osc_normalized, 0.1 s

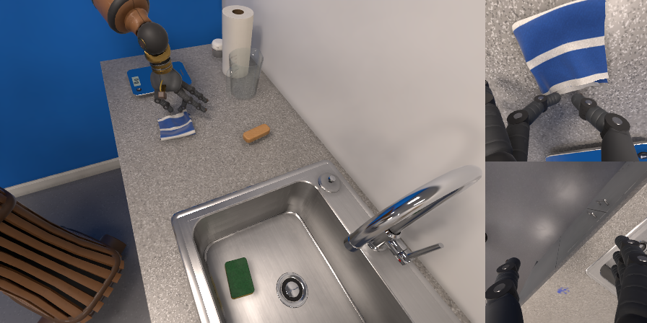R 700 -237 1136, 0 0 -100, 0 100 0, 126, tips 0 -75 145, 23 74 147, 0 74 147, -23 74 147. L 361 537 945, 8 3 -100, -93 -36 -9, 14, tips 0 17 145, 23 -101 130, 0 -15 146, -23 -103 129. Camera 766 7 1507, -16 58 -80, 93 35 6

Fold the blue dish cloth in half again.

[0.000, 0.000, 0.000, 0.000, 0.000, 0.000, -1.00, 0.000, 0.000, 0.000, 0.000, 0.000, 0.000, 0.000, 0.000, 0.000, 0.000, 0.000, 0.000, 0.009, 0.002, -0.017, 0.000, 0.000, 0.000, 0.78, 0.000, 0.000, 0.000, 0.000, 0.000, 0.000, 0.000, 0.000, 0.000, 0.000, 0.000, 0.000]
